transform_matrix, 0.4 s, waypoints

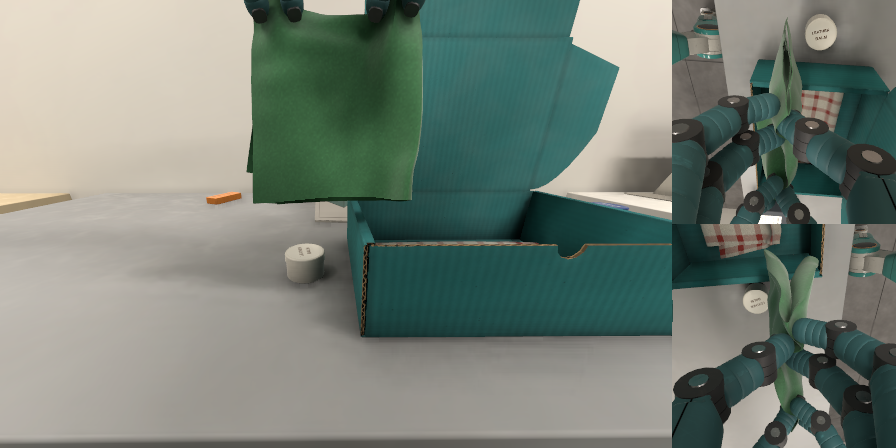R 393 -43 252, -4 20 -98, -100 1 4, 0, tips 0 -2 145, 12 13 144, -12 8 149. L 390 42 250, -4 -20 -98, 100 0 -4, 0, tips 0 4 146, 12 -11 146, -12 -6 147. Base. Head 0 19. Camera 189 -1 151, 95 0 -33, 0 -100 0
right matrix: -0.014 -0.999 -0.038 0.393 -0.980 0.006 0.200 -0.043 -0.199 0.040 -0.979 0.252; gripper: 0.000; thumb: 0.000 -0.002 0.145; index: 0.012 0.013 0.144; middle: -0.012 0.008 0.149
left matrix: -0.011 0.999 -0.041 0.390 0.980 0.003 -0.198 0.042 -0.197 -0.042 -0.979 0.250; gripper: 0.000; thumb: 0.000 0.004 0.146; index: 0.012 -0.011 0.146; middle: -0.012 -0.006 0.147
base: 0.000 0.000 0.000
head: 0.000 0.331

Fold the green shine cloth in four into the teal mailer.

right matrix: -0.014 -0.999 -0.038 0.393 -0.980 0.006 0.199 -0.042 -0.199 0.040 -0.979 0.252; thumb: 0.000 0.009 0.140; index: 0.012 0.014 0.144; middle: -0.012 -0.009 0.142
left matrix: -0.012 0.999 -0.041 0.390 0.980 0.003 -0.198 0.043 -0.198 -0.042 -0.979 0.250; thumb: 0.000 -0.021 0.130; index: 0.012 0.007 0.138; middle: -0.012 0.015 0.137
base: 0.001 -0.052 0.000
head: 0.002 0.331
